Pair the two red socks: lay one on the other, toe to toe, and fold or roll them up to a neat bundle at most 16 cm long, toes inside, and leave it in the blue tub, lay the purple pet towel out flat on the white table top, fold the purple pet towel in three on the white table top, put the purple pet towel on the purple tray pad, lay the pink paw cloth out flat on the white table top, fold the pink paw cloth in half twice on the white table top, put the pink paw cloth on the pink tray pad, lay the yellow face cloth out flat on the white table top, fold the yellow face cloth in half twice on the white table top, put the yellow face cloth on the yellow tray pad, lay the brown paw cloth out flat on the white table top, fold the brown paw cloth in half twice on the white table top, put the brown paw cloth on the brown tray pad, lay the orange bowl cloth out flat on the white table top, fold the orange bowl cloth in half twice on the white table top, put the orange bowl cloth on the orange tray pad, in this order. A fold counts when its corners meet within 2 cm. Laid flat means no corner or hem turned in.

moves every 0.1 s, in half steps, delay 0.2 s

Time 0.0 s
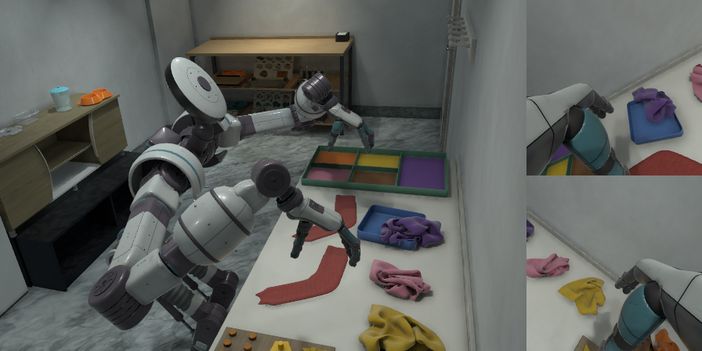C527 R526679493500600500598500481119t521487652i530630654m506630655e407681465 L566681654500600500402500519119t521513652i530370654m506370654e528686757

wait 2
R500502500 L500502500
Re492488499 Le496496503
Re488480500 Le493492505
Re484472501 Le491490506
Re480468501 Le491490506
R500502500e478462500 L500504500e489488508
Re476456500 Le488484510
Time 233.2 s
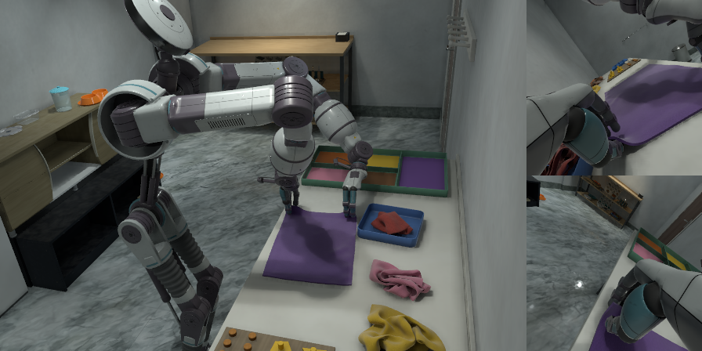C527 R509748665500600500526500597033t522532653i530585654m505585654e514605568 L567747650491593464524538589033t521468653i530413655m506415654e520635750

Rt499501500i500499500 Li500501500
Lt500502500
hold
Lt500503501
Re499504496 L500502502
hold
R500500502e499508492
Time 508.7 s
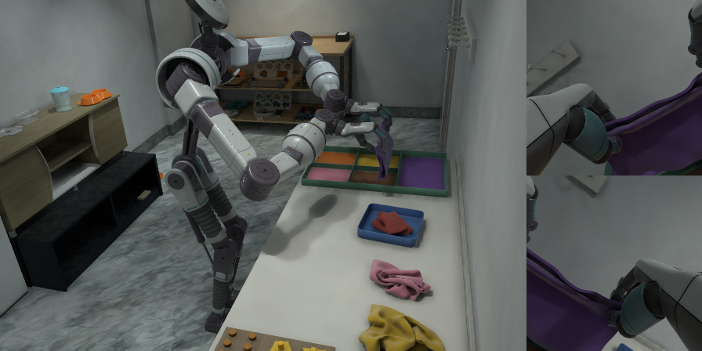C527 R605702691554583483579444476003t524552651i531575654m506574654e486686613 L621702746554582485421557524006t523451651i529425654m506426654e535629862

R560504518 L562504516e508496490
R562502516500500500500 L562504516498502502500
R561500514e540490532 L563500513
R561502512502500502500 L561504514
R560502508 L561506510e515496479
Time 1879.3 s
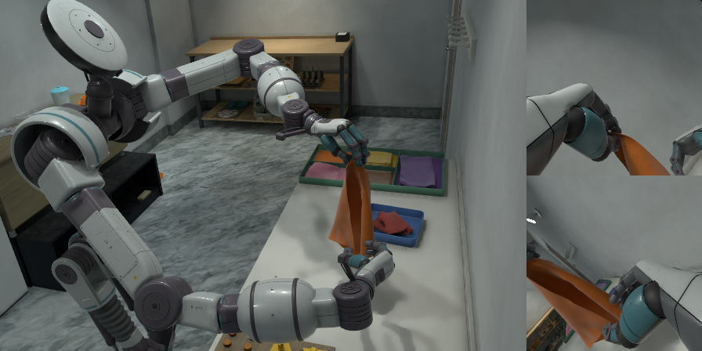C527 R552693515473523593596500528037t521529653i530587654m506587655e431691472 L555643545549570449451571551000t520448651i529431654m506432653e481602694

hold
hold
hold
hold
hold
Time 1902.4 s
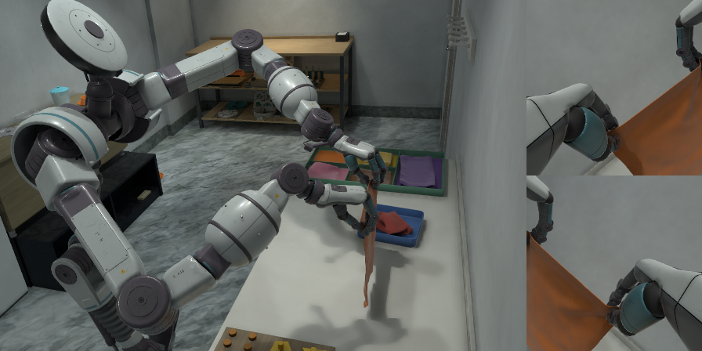C527 R555678519537593499593463497000t523553651i531569653m506561653e425680455 L573678578533592481420538546000t520448651i529430654m506432653e480594693

hold
Lm500501499
hold
hold
hold
hold
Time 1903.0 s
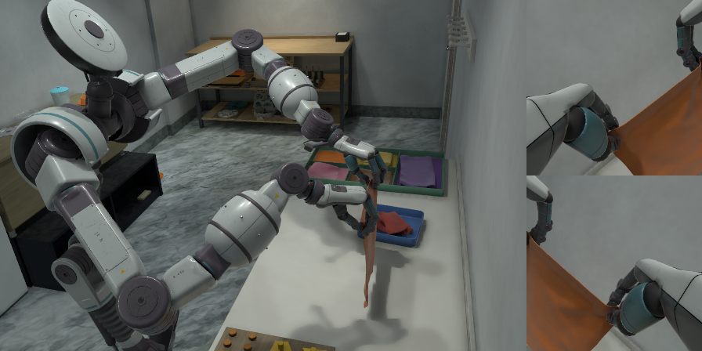C527 R555678519537593499593463497000t523553651i531569653m506561653e425680455 L573678578533592481420538546000t521449651i530431654m506433653e480594693

hold
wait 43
R496510501500500498500 L496508503
R490522504 L492520503500500498500
R485536507499502496500 L484534503497500496500
R479542508499500494500 L478538504497500494500
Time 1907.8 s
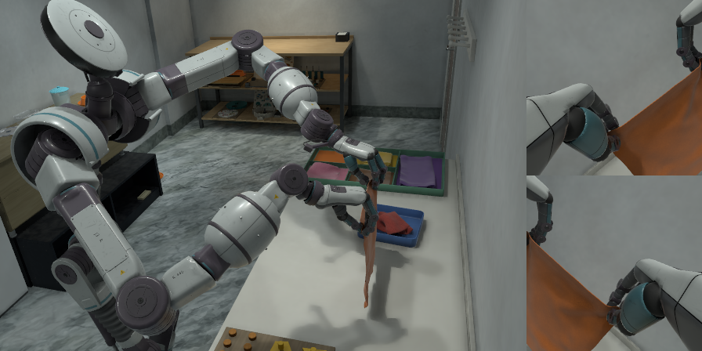C527 R555681519538592499592462497000t523553651i531569653m506561653e423681455 L572680578533592481420538546000t520449651i530431654m506433653e480596693

R471546511499500492500e460528493 L471544507497500492500
R465546510498500490500 L465544510494500491500
R460544513500500490500 L460544513495500493500
R455546512501500492500 L456546514495500493500e483556533
R456540514499500492500 L455542512495500493500
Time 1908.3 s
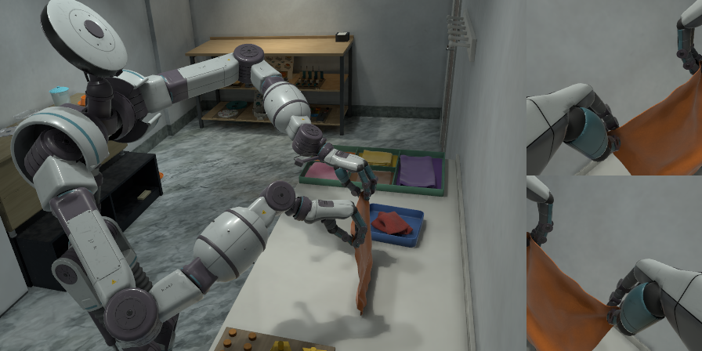C527 R547692522545590499589455497000t523553651i531569653m506561653e413689453 L564691580539590478422544545000t520449651i530431654m506433653e478611701

R455540512499500492500 L455542512495500493500
R455540512501500494500 L455540512497500492500
R453540512501500494500e450524494 L454538514497500492500e480542526
R451538512499500492500 L452538514497500494500
R451538512499500492500 L452538514495500495500
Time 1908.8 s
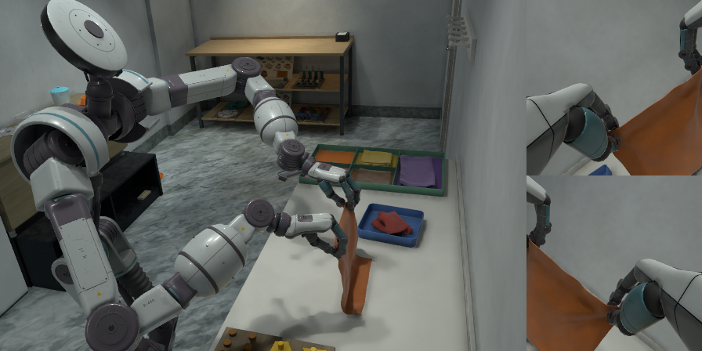C527 R536702525551586499586449497000t523553651i531569653m506561653e400697452 L553702583545586475426551543000t520449651i530431654m506433653e473624709

R454538514499500494500 L453540512495502495500
R454536514499500494500 L456538514497500494500e479536520
R454536514499500494500 L454538514497500494500
R453538512501500494500 L454538514497500494500
R453540512501500494500e450522503 L452540514497500494500e479534518
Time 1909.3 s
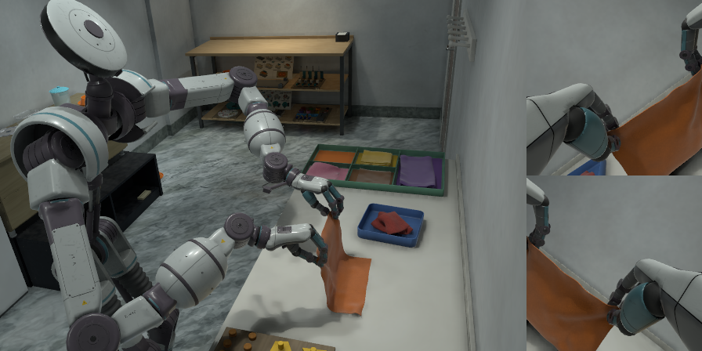C527 R523711528556583498583444498000t523553652i531569653m506561653e386704453 L541711587549583472428556541000t520449651i530431654m506433653e467634715

R453538512499500494500 L453538512497500494500
R453538512499500494500 L453540512497500494500
R454538514499500494500 L454538514497500494500e478532514
R454538514499500494500 L454538516495500495500
R454536514501500494500 L454536514495500495500
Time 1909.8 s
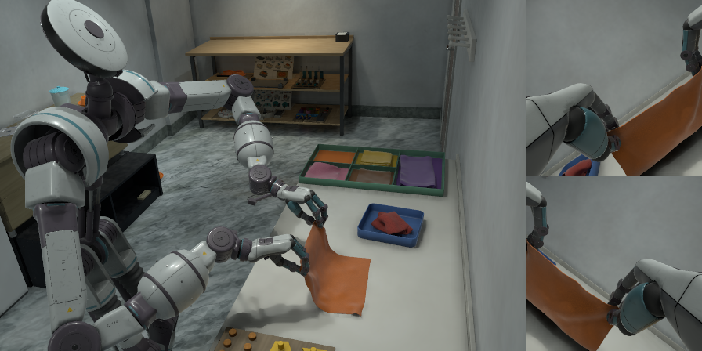C527 R511721532560580498580440498000t523553652i531569653m506560653e372709455 L528721590553579470431561539000t520449651i530431654m506433653e461643719

R452536514499500494500e446516514 L454538514497500494500e483526509
R452536514499500494500 L454536514497500494500
R454536514499500494500 L454536514497500494500
R454538514501500494500e446514515 L452538514497500496500
R453536512499502494500 L454536514497500496500
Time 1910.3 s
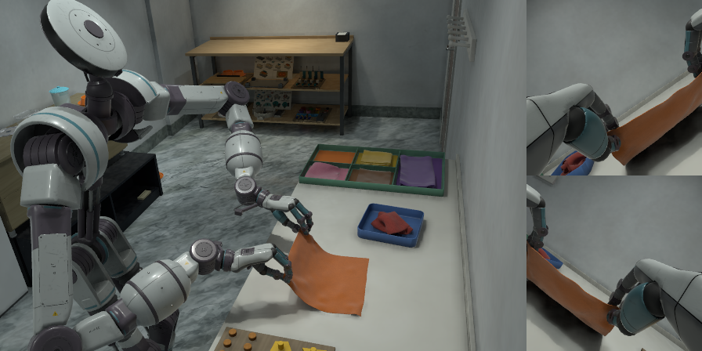C527 R499730536565576498576435498000t523552652i531569653m506560653e358714459 L516730594557576468434565537000t520449651i530431654m506433653e456651722

R453538512499502494500 L454538514497502494500e487522504
R453538512499500494500 L453538512
R453538512501500494500e446504515 L453536512497500496500
R451536512501500494500 L453534512497500494500
R452536514499500494500 L453534512497500494500
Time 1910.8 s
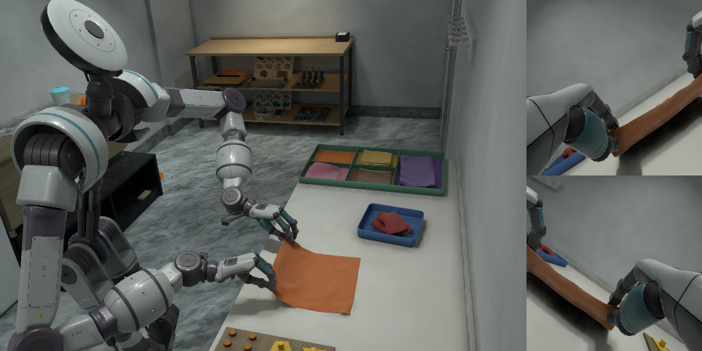C527 R488739538568573498573432498000t523552652i531569653m506560653e346716462 L505739597559573466437568537000t520449651i530431654m506433653e452656723

R454532516499500496500 L453534512497500496500
R458526513499500496500 L459528511497500496500e492520499
R465520510 L469520507
R475516508 L476514504
R489506504 L488506502
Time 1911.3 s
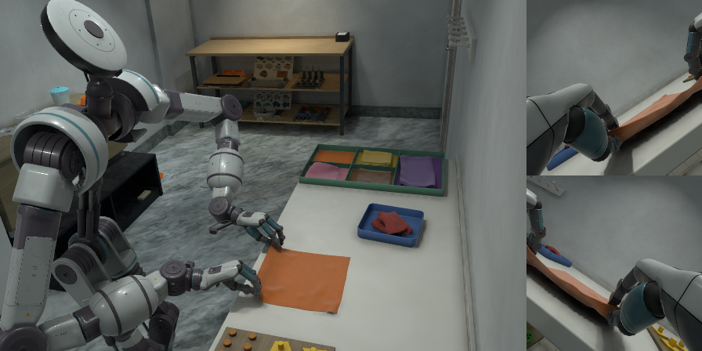C527 R475747542571570498570429498000t523552652i531569653m506561653e331717467 L493747600562569464440572535000t520449651i530431654m506433653e448663723

hold
L500502500
R500500500
hold
R498500500 L498500500
R496500501 L496500501
R494502503 L494502503
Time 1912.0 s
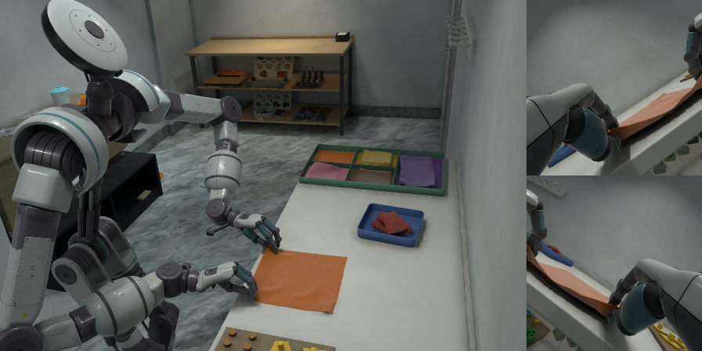C527 R473748543571570498570429498000t523552652i531569653m506561653e330717468 L491748601562570464440572535000t520449651i530431654m506433653e447664724

R492502501 L492502503
R496500501t502523490i498485494m501494497 L496500501t502495499i500506498
R502494500t500511496i498492497m500501499 L502496498t501500500i500502499m500498501
R506492501t499497500i499500500m500508501e510498496 L506494497t501507501i500497500m500494501
R506494501t499489502i500506501m500514502 L504494497t501511501i500493500m500491501
